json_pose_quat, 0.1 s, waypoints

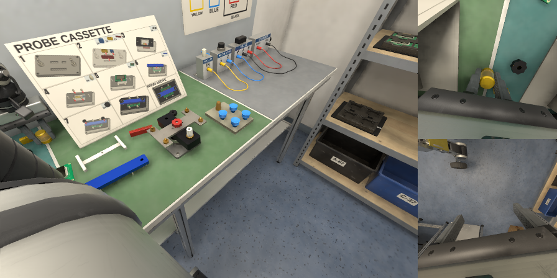R 351 -370 206, 0 0 -100, 97 24 0, 110. L 122 700 16, 0 0 -100, -98 19 0, 27. Base. Head 36 46. Camera 105 48 421, 56 41 -72, 59 -80 0
{"right": {"position": [0.351, -0.370, 0.206], "rotation": [0.001, -0.618, -0.786, -0.002], "gripper": 0.110}, "left": {"position": [0.122, 0.700, 0.016], "rotation": [0.000, 0.635, -0.773, 0.000], "gripper": 0.027}, "base": [0.000, 0.000, 0.000], "head": [0.635, 0.801]}

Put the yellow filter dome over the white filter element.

{"right": {"position": [0.350, -0.370, 0.206], "rotation": [0.001, -0.615, -0.789, -0.002]}, "left": {"position": [0.118, 0.699, 0.032], "rotation": [-0.001, 0.635, -0.773, -0.002], "gripper": 0.000}, "head": [0.633, 0.800]}
